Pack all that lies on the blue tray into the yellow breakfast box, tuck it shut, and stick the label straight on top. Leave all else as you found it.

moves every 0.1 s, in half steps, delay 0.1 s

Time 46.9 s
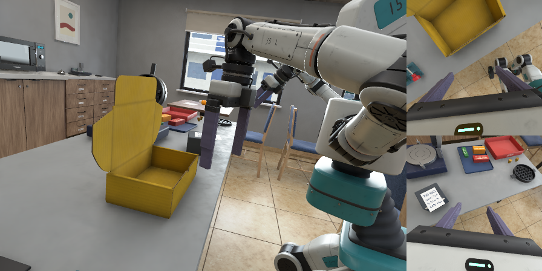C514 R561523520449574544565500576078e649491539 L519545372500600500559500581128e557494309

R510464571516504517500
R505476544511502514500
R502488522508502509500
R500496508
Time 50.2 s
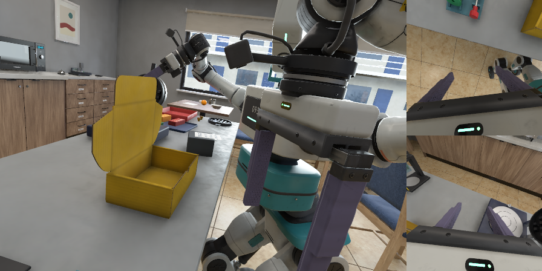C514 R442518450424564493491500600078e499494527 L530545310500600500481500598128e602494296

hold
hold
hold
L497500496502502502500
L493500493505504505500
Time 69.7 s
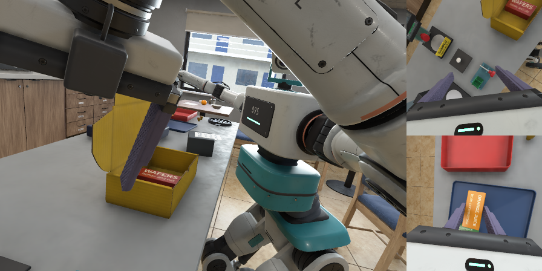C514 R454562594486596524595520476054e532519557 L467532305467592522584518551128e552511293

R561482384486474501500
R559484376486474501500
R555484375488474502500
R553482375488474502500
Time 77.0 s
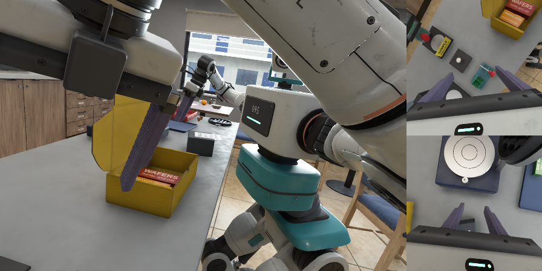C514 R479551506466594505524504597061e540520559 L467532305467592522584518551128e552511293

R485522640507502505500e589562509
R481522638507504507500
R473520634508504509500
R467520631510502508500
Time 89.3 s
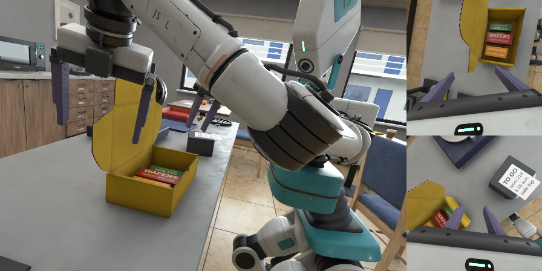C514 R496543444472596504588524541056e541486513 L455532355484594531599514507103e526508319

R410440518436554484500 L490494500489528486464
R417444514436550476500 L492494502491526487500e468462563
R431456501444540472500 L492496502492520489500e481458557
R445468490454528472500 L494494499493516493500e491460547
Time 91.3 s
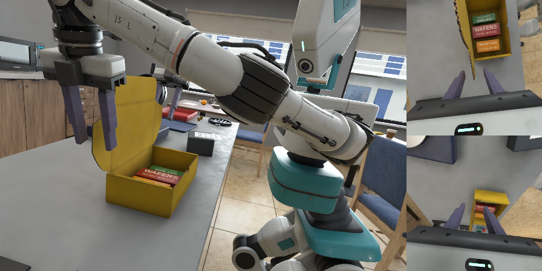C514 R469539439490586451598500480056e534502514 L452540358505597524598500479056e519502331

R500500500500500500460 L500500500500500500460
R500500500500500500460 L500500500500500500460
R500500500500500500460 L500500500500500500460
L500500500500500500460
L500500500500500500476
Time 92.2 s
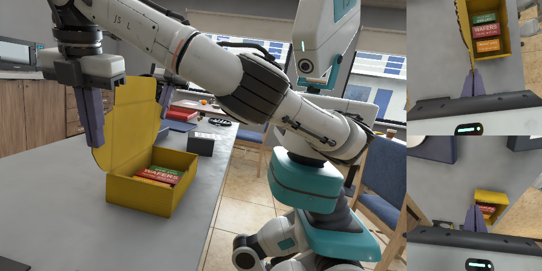C514 R469539439490586451598500480002e534502514 L452540358505597524598500479002e518502331

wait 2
Re496514499
Re491528496
Re491530494
Re490530492 L500500500500498500500
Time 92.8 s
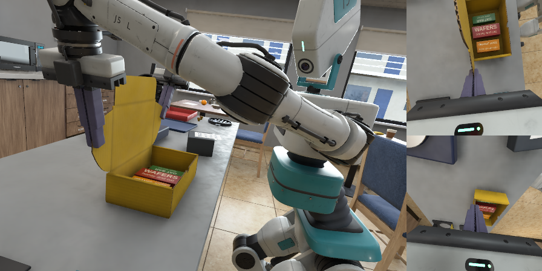C514 R469539439490586451598500480002e533507514 L452540358505597524598500479002e518502331

R505500497500512500500 L506500499500488500500
R511500496500526500500 L512500498500474500500
R518500490500542500500 L518500498500458500500
R522500487500552498500 L524500499500446498500e535502450
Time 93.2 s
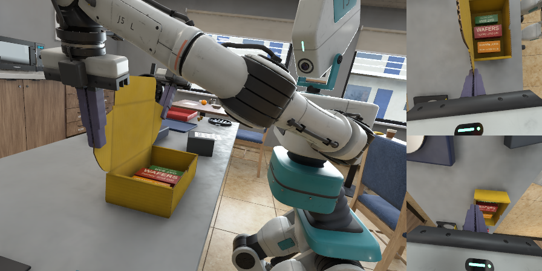C514 R471539438482586453594501466002e534509518 L454540357501597524600500493002e522503325

R526500485500558498500 L527500501500442498500
R525500481499562496500e504478499 L527498505500440498500
R522500477501562496500 L526498509499438496500
R520500476501562496500 L525498513499436496500
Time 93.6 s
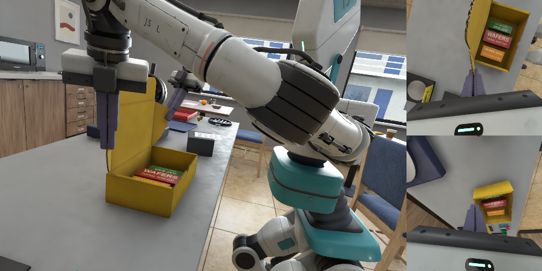C514 R476539435464586465570500428002e536504519 L460540358491597523593500537002e530504315

R516502476501562496500 L524498518500438498500
R513502475502560498500 L522498520500438498500
R511502473502560498500 L519498523500438500500
R509502472500562498500 L519498523500438500500e508486498
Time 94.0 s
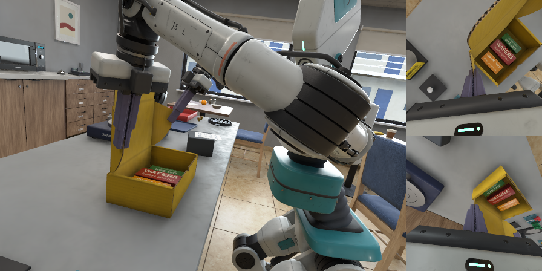C514 R479539429452587485530500405002e534496507 L465540362482597516565500576002e534504312

R506502470500562502500 L517500525503440504500
R507506472502560508500 L517504525504440507500
R515516475503546524500 L522512518509454523500
R527526480504530540500 L530522506512470540500
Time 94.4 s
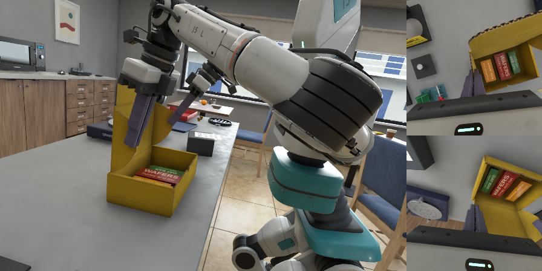C514 R481540423446584509485500401002e534490489 L468541367471596507526500597002e537504309

R534534487508514549500 L534530497514486548500
R533536491510504549500 L532534496514496548500
R524528495510500541500 L522530496510500541500
R513520495507500525500 L516522497507502525500
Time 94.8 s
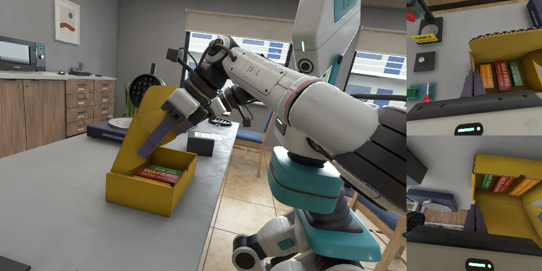C514 R487547421420557518477498403002e535489480 L475547367438577512517499599002e557517297

R505510497502500512500 L508512498502502510500
R502504500 L504506501500500502500
hold
hold
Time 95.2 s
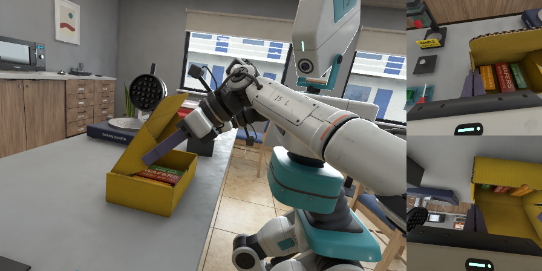C514 R488549420416550519477498403002e535489478 L476549367431572513517498599002e560518295

L502502502500502500524
hold
hold
hold
hold
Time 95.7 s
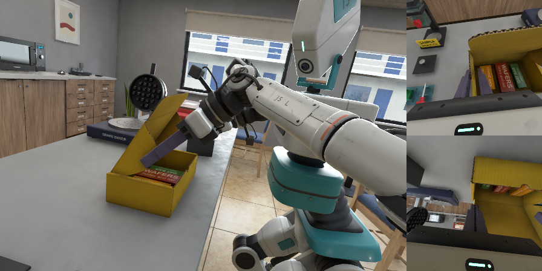C514 R488549420416551519477498403002e535489478 L476550367431572513518498598026e560519295

hold
L502498498
L516482497
L531462494500500500540
L531446484500506498540
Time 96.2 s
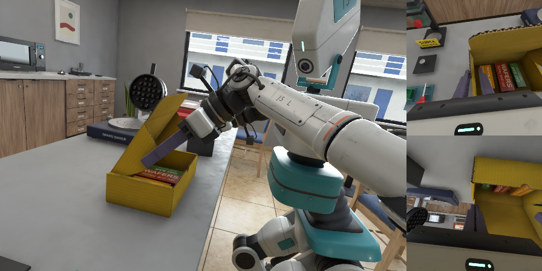C514 R488549420416551519477498403002e535489478 L479547367431572514518498598026e562519295

L515438473497514496540
L480428461491526494540
L446422456482540491531
L426434474473556489500
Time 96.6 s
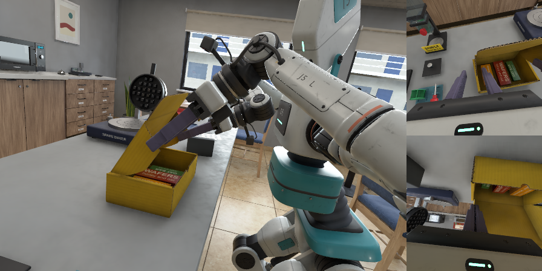C514 R488549420416551519477498403002e535489478 L479532360436575520532502595067e561517295

L417454504465568487500e405432547
L431478542458572486500
L455488572456572486500
L480494596456572484500
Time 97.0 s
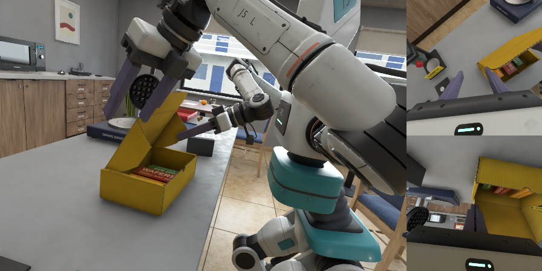C514 R488549422417551522474500403002e535489477 L463523362458587525575517564066e539502309

L500494614459574480500
L519482618462572475500e420434632
L533470618464570472500e445424643
L541468584471556475500e477428619
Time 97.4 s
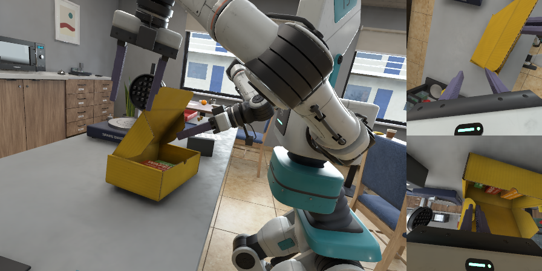C514 R488549421416550521474498403000e535490477 L464519384486598512599513509068e522487337

L547472540478540482500e501444575
R502500498500500500500 L495504493503494504500e500508490
hold
hold
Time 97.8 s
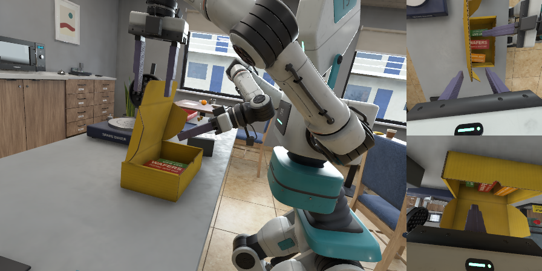C514 R489548421416550520475498403000e535490477 L468517390494600505600506494068e522484342

hold
L500500502500500500500
R500498502502500498540 L499504494502498500488
R506486521504490489540 L503514483507484505500
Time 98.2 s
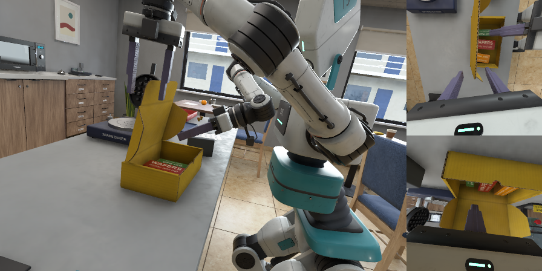C514 R489549420416550520476498403000e535489477 L467517390494600506600507494068e522484341

R517468546508478478540 L510526469514468509500
R530452571510468469540 L514540456525452513500
R537442584509464466535 L515552450531442514500
R532442581506466470500 L517548452531446512500
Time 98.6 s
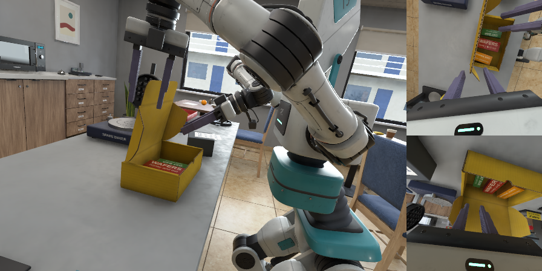C514 R493541432423563509494507400051e539484504 L469524382482597516596514524056e530493320

R523450567504470477500 L516534456525456511500e562546420
R509468547503478483500 L510526469518470507500e547528450
R498488529502486489500 L503520485511484502500e526518475
R493498514 L499514494504494499500e508512490
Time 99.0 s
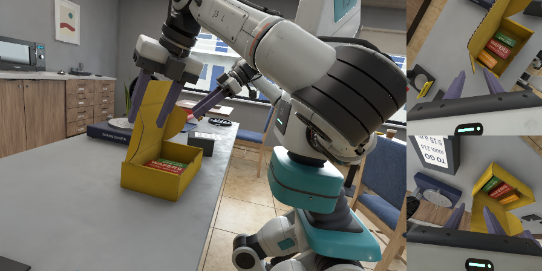C514 R497532445433574496516509402056e546485523 L472531375468592525584515553056e541501308

L500504498502498500500
hold
hold
R485518499 L493516505
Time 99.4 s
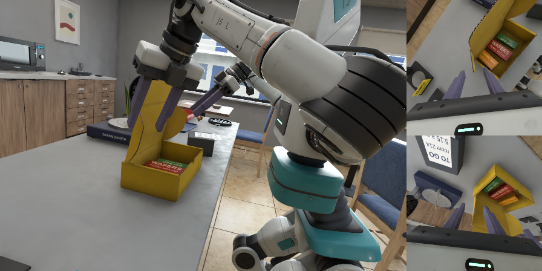C514 R496531446434575495517509402056e546485524 L472532374468591526583514555056e541502308

R471534498500502498500 L488532511
R467540496500504498500 L486542511
R469536498 L488540511500500498500
R477526498500502500500 L491530506
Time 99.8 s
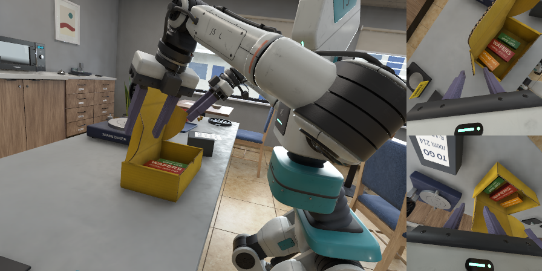C514 R491538445435576496515509402056e543490522 L469539376468591525583514555056e539504308

R486518501 L493520504
R494508499
L500502502
hold
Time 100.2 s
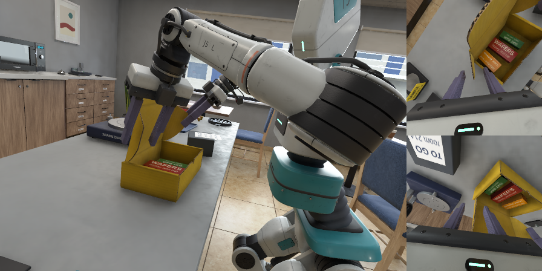C514 R488542445435576497515508401056e542491522 L468543377469592525583513555056e539504308

R500500500500500500460 L500500500500500500460
R500500500500500500460 L500500500500500500460
R500500500500500500460 L500500500500500500460
hold
R500500500500500500460
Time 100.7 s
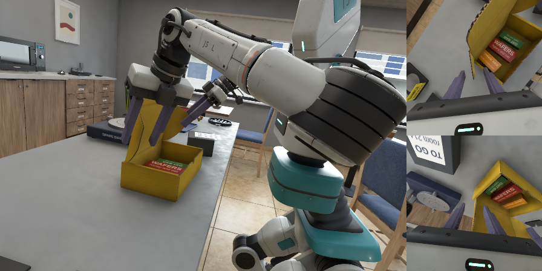C514 R488542445435576497515508401037e542491522 L468543377469591525583513555050e539504308

R500500500500500500474 L500500500500500500461
hold
hold
hold
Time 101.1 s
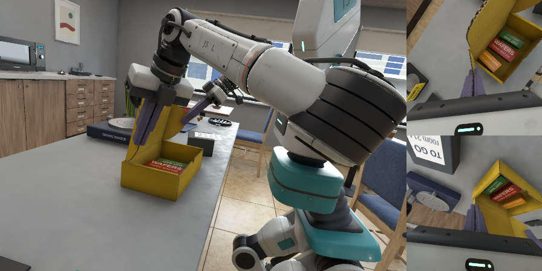C514 R488542445435576496515508401002e542491522 L468543377469592526583513555002e539504308

hold
hold
R498496498497510496500 L503498504501486496500
R495494495496518491500 L504496507502472489500
R494494491494524489500 L505496513501460485500
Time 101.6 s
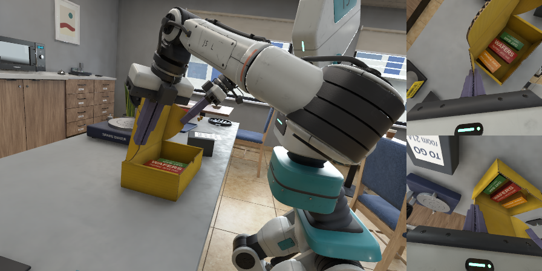C514 R487541444437578499509505401002e541491520 L469542378470593523577509563002e537503310

R492496489494530489500 L505494517501450485500e481472526
R491496487496532489500 L506496519502446487500e481470528
R491496487496532491500 L506496519502446489500e480472531
R493498487497532495500 L508498521503444493500e485476525
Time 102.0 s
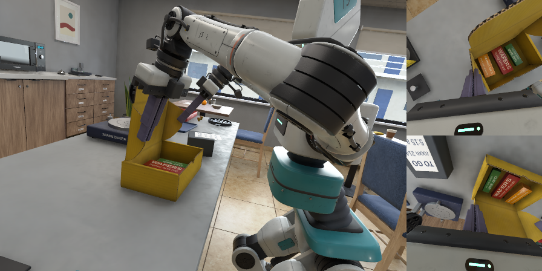C514 R485540442445583509486501401002e538489509 L470541382472595514548501587002e533497316

R499502486498530502500 L512502520504446501500
R514514487504520522500 L520514510508460519500
R526526489510508539500 L526526499513478536500
R531534492513500546500 L529532492513492544500
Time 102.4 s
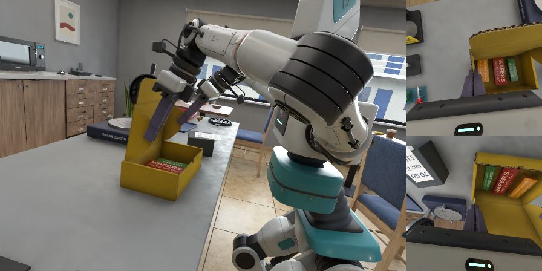C514 R488542439434573519471499404002e537486501 L474544385455589511521499598002e537499312

R528534497513498544500e500488447 L525534493511498545500
R522528498511500535500e498490449 L519528494509500533500
R514518497506502521500e502490457 L514518497506500519500
R506510499502502510500e505488475 L506510499502500508500
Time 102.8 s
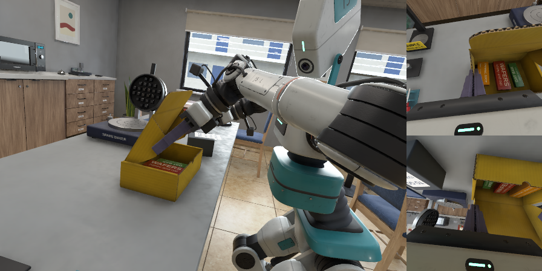C514 R492548438417551523473499404002e537484491 L478550384432572516521498598002e547509302

Re502494491
hold
L500502500
hold
hold
L500502500500500498524
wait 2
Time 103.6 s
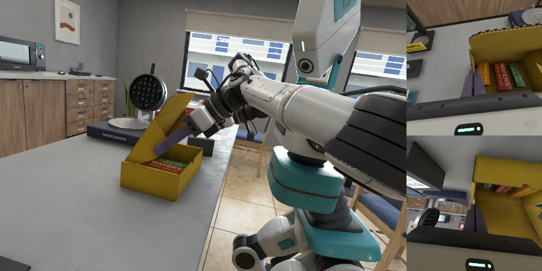C514 R492548438416550523473499404002e537483490 L478550384432571517522498598002e547509302

hold
hold
hold
L510488498
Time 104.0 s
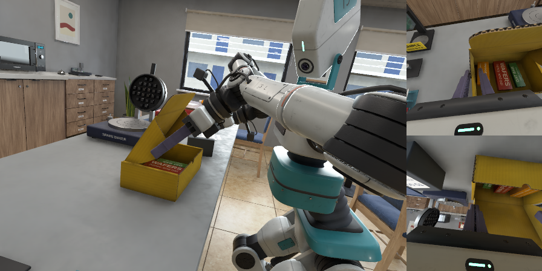C514 R492548438416550523473499404002e537483489 L479550384432572516522498598026e547509302

L527470493
L540454488500504500500
L546444485498512500500
L545430479492526500540
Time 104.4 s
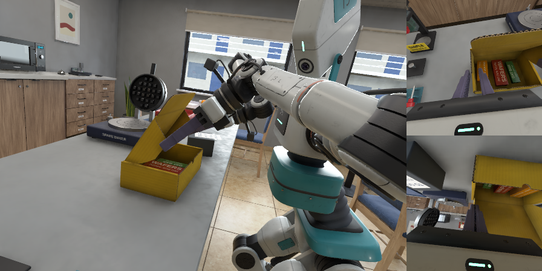C514 R492548438416550523473499404002e537483489 L486541382433572519526499597026e553510299

L542412473486542501540
L531396484480554500540
L515386503474562501540e488456513
L494388532469568500540e454424536
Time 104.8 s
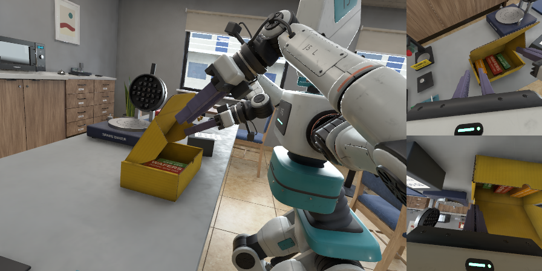C514 R493548438416550523473499404002e537483489 L493519379442575532559512580045e557507298

L474400554465568499523e429404563
L456428574462566495500
L439452585460564492500
L434482587459562488500
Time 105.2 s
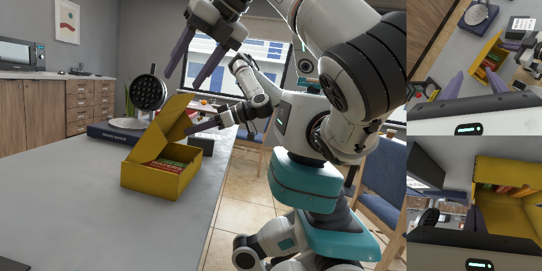C514 R493548438416550523472499404002e537483489 L485502393464587534591524535068e539487317

L433510583456558484500
L442534569455552478500
L459552553456546474500e446478649
L485556529463536479500e473486609
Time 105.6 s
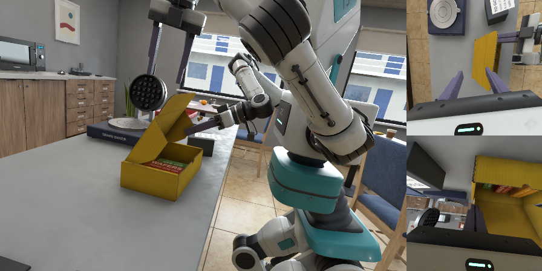C514 R493548438416550523473499404002e537483489 L473508408491599513599510489068e522478350

L511548506473522485500e494490552
L529538492484510491500e507490503
L538532488493504497500e514492469
L541532490e511500455
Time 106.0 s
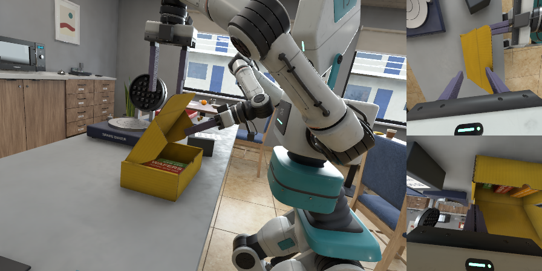C514 R493548438416550523473499404002e537483489 L479516408500600500597500477068e523476354

L537538493e506508458
L530546496499500496500e500514467
L522554498498500492500e492520481
L508558500498500490500e488522492
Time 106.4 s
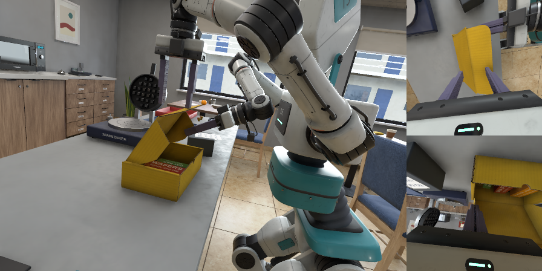C514 R493549438416549523473498404002e537483489 L485525407501600500597499477068e523478347

L496556503498500488500
L489550504498500490500
L487540505499500494500
L489526504500498498481
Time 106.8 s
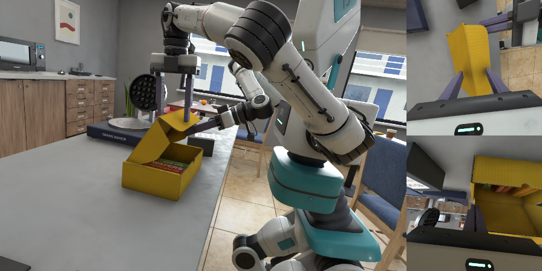C514 R493549438416549523473498404002e537483489 L484534408508600498597492476068e520482348

L492514502
L494508501500500500500
L494506501
hold
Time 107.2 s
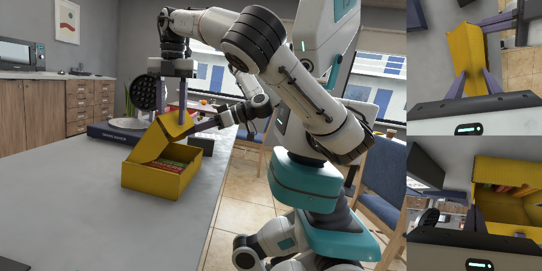C514 R493548438416550523473498404002e537483490 L483535408509600498597491477050e519483349

hold
hold
hold
R500502500500500498526
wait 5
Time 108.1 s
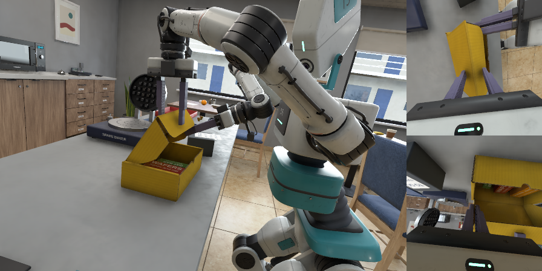C514 R493549438416550523473498404026e537483490 L483535408509600498597491477050e519483349

R500500500500500500500
hold
R504506499499500496500
R514518497498500490500
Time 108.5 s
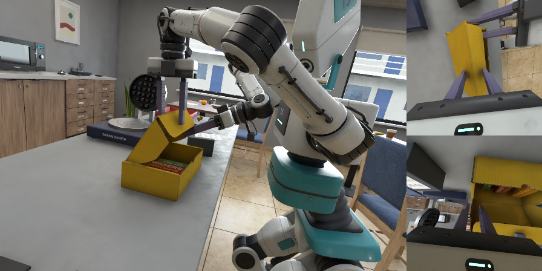C514 R493549438417551523473498404028e537483490 L483535408509600498597491477050e519483349

R520526496497500486500
R520526496497500486500
R521518512500504488500
R522504538505512493500e513478506
